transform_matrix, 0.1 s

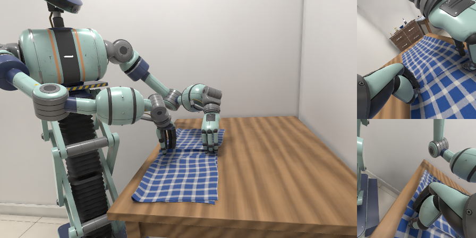R 363 248 766, 1 0 -100, -69 72 -1, 26, tips 15 19 125, 21 60 125, 4 61 125, -12 57 122. L 483 362 764, 1 -2 -100, -72 70 -3, 0, tips 17 -48 119, 21 -61 125, 4 -55 123, -13 -57 122. Camera 1162 -198 1117, -81 53 -25, 56 83 -8
right matrix: -0.719 -0.695 0.007 0.363 -0.695 0.719 -0.002 0.248 -0.003 -0.007 -1.000 0.766; gripper: 0.026; thumb: 0.015 0.019 0.125; index: 0.021 0.060 0.125; middle: 0.004 0.061 0.125; ring: -0.012 0.057 0.122
left matrix: -0.698 -0.716 0.014 0.483 -0.716 0.698 -0.022 0.362 0.006 -0.025 -1.000 0.764; gripper: 0.000; thumb: 0.017 -0.048 0.119; index: 0.021 -0.061 0.125; middle: 0.004 -0.055 0.123; ring: -0.013 -0.057 0.122

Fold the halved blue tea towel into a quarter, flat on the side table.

right matrix: -0.719 -0.695 0.006 0.361 -0.695 0.719 -0.005 0.250 -0.001 -0.008 -1.000 0.761; gripper: 0.009; thumb: 0.015 0.022 0.125; index: 0.021 0.055 0.125; middle: 0.004 0.056 0.125; ring: -0.012 0.052 0.122
left matrix: -0.699 -0.715 0.004 0.479 -0.715 0.699 -0.017 0.367 0.009 -0.014 -1.000 0.759; thumb: 0.020 -0.070 0.107; index: 0.020 -0.039 0.116; middle: 0.004 -0.049 0.120; ring: -0.013 -0.054 0.122
